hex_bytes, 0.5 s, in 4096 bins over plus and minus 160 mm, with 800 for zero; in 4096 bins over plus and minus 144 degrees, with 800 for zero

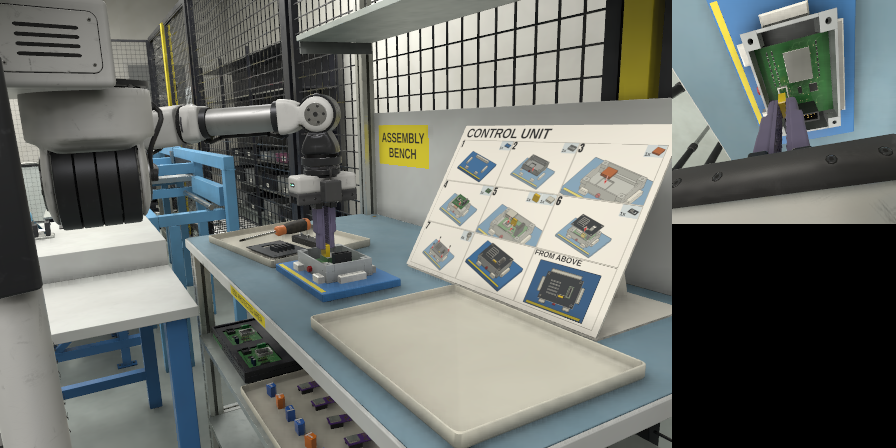R -29 218 913, -1 100 0, 90 0 44, 7. Base. Camera 1145, -1 20 98, 100 5 0

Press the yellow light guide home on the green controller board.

7F780584F800800800FFE800800800
